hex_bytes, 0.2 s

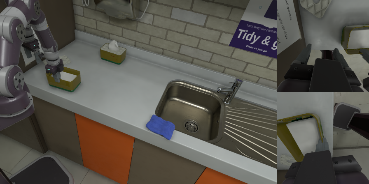R -398 751 892, 0 100 3, -29 3 -96, 2. L -563 693 1003, 0 100 0, 85 0 -53, 76. Base. Camera 833, 7 67 74, 99 -11 0

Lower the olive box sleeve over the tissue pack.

80180581C7F27FF800FEA93A7A77FF7FD7FF89C72A800800800
